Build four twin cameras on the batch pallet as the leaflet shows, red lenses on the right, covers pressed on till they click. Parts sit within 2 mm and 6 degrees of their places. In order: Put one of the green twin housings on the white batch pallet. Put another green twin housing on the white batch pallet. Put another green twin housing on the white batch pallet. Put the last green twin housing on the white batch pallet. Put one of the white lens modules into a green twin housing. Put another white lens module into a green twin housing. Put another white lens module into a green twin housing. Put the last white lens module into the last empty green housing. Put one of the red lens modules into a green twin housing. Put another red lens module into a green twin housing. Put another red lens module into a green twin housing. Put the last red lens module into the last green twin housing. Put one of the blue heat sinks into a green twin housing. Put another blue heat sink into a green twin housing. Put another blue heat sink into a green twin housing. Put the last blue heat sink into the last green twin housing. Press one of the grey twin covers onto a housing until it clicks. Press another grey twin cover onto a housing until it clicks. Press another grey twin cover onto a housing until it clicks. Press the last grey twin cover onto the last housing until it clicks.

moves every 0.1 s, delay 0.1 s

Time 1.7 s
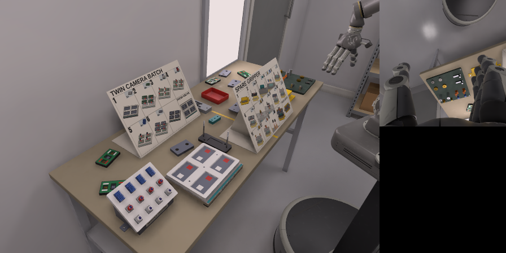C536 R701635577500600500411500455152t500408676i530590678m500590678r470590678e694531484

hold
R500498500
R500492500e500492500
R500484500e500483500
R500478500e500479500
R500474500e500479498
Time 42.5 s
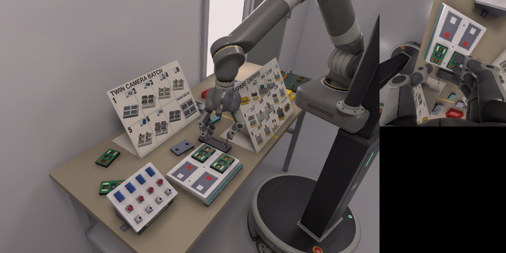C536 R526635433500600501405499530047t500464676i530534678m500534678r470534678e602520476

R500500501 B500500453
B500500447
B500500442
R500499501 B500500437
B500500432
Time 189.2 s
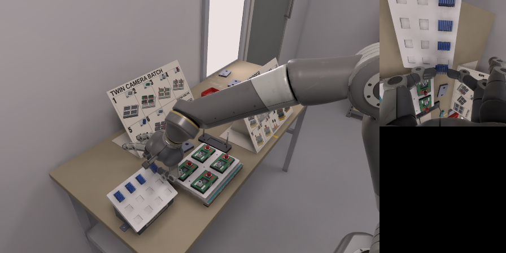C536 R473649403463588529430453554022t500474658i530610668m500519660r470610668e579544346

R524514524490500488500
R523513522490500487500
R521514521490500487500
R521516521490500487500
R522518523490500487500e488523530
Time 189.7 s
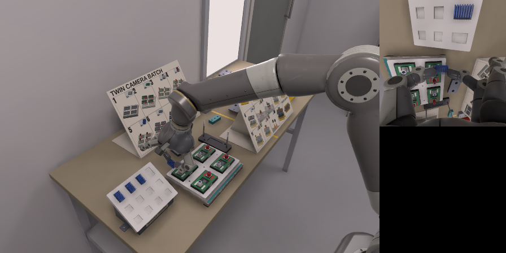C536 R486656415483598513423479560022t500474658i530610668m500519660r470610668e576550358

R521520521491500489500
R515522515494500493500
R507520507498500496500
R503512502
R501504501
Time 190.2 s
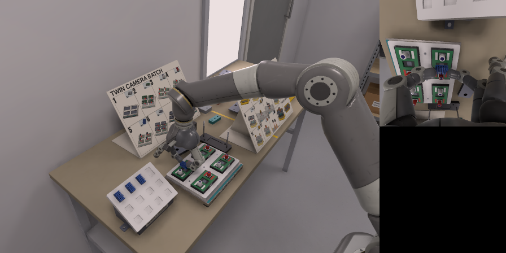C536 R495666423499600500421499561022t500474658i530610668m500519660r470610668e570560370

hold
hold
hold
R499502499500501500500
R499505500
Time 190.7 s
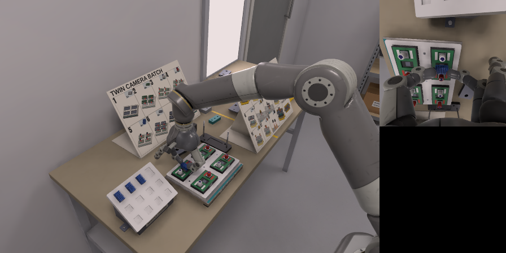C536 R495668424500600500421500561022t500474658i530610668m500519660r470610668e570560371

R500506500
R500505500
R500504500
R500503500
hold
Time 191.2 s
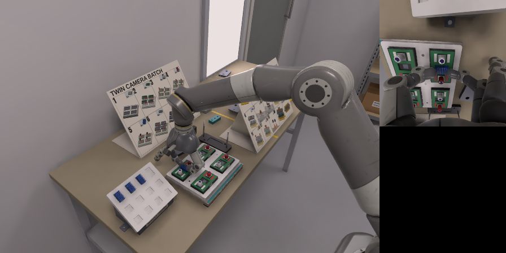C536 R495671424500600500421500562022t500474658i530610668m500519660r470610668e569561371

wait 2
Rt500501499m500498499
R500499500t500501500m500499500
Rt500498500m500502500
Rt500497500m500503500
Rt500495500m500505500
Rt500495500i500507495m500509500r500507495
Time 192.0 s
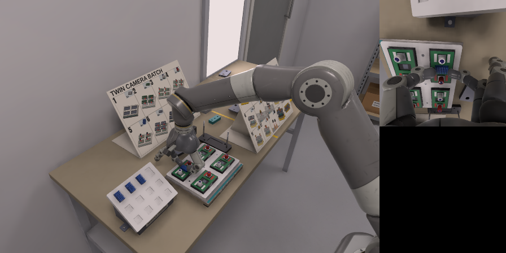C536 R495671424500600500421500562026t500472658i530610668m500521660r470610668e569561371

Ri500510492r500511492
Rt500498500i500511491r500512491
R500496499i500508493r500508493
R499486499i500506495r500505496
R496475495501500502500
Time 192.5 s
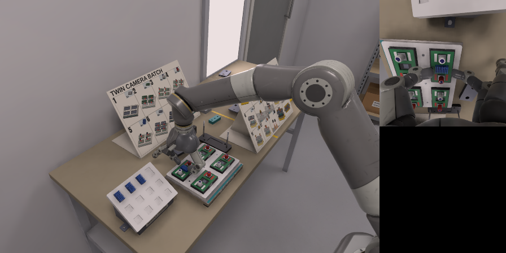C536 R495669423500600500421500562038t500468658i530622659m500529660r470622659e569561371

R486469483504500506500
R476469472508500510500
R471473466510500512500
R471478466511500514500
R470482466511500514500
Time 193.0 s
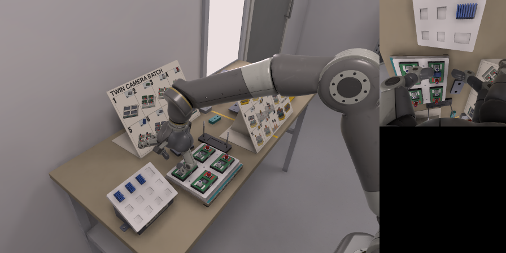C536 R484654411484598513423480560038t500468658i530624657m500529660r470624657e575551359

R469484465511500514500
R466486465510499513500
R468491470508499511500
R474502482505500507500
R483511494503500503500
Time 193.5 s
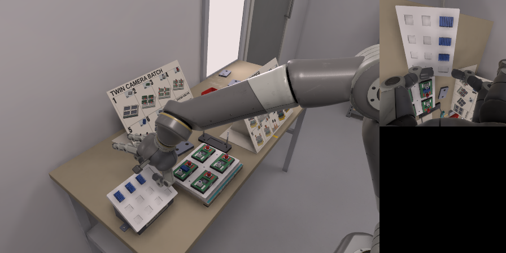C536 R466647394462588529431452554038t500468658i530624657m500529660r470624657e577544344

R492509501
hold
hold
hold
R497506502
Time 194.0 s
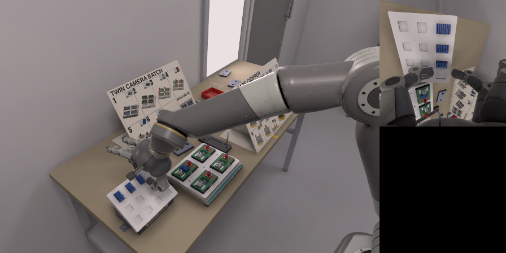C536 R463650394461587531431450553038t500468658i530624657m500529660r470624657e574546344

R495511504
R495512504
R496509503
R497507502500500501500
R498506502
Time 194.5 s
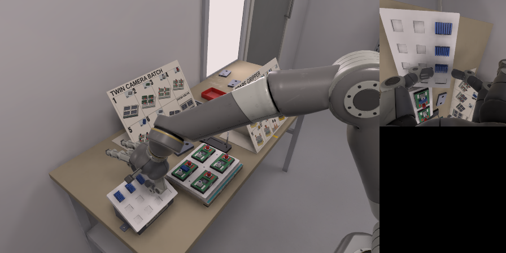C536 R461654395461587531431451553038t500468658i530624657m500529660r470624657e570548345

hold
R500500500
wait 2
Rt500506500m500495500
hold
Rm500495500
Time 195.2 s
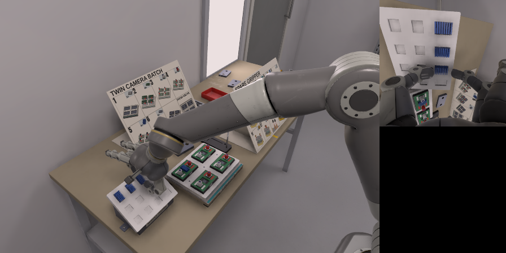C536 R460656396461587531432450553034t500470658i530624657m500527660r470624657e570548346

Rt500503500m500495500
Rt500502500m500495500
Rt500502500m500495500
Rt500498500m500495500
Rm500495500
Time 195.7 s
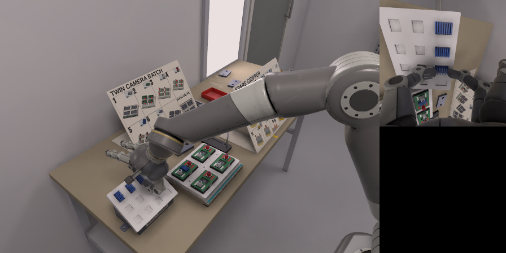C536 R461656396461587531432450553023t500474658i530624657m500520660r470624657e570548346

Rt500501499m500499499
Rt500503499i500495504m500499499r500497502
Ri500493506m500499499r500495504
Rt500504499i500493506m500497499r500495505
R500499500i500493505r500498502
R501498500t500503499i500492506
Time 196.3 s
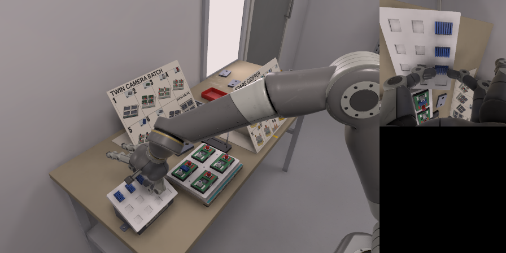C536 R461656396461587530432450553022t500474658i530619662m500519660r470617664e570548346

R502496499i500493505r500499501
R503494498
R504491497
R505489496
R504490496
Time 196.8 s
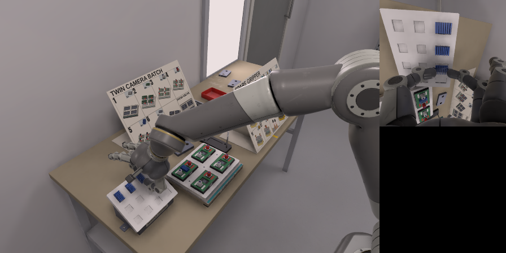C536 R462653395460587531432450553022t500474658i530611668m500519660r470616664e572547345

hold
hold
hold
hold
hold
